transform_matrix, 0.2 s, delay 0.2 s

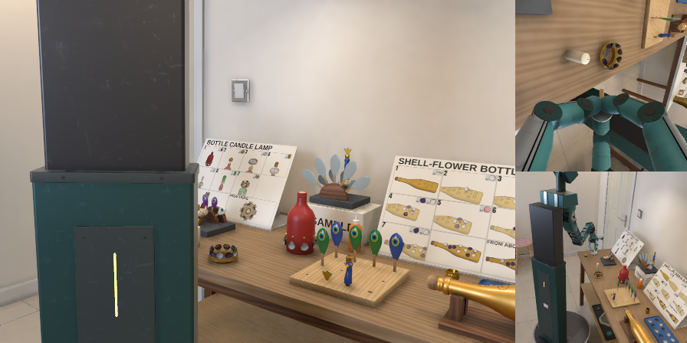R 466 -10 164, -53 -52 -67, -76 -7 65, 2, tips 0 -7 150, 6 4 151, -12 7 152. Base. Camera -835 -166 424, 99 -7 -16, -6 -100 2
matrix: 0.383 -0.756 -0.530 0.466 -0.852 -0.068 -0.519 -0.010 0.357 0.651 -0.670 0.164; gripper: 0.002; thumb: 0.000 -0.007 0.150; index: 0.006 0.004 0.151; middle: -0.012 0.007 0.152
base: 0.000 0.000 0.000

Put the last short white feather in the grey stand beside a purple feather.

matrix: 0.383 -0.756 -0.530 0.465 -0.852 -0.068 -0.520 -0.010 0.357 0.651 -0.670 0.165; gripper: 0.000; thumb: 0.000 0.001 0.145; index: -0.010 0.001 0.141; middle: 0.010 -0.002 0.138
base: 0.034 0.000 0.001
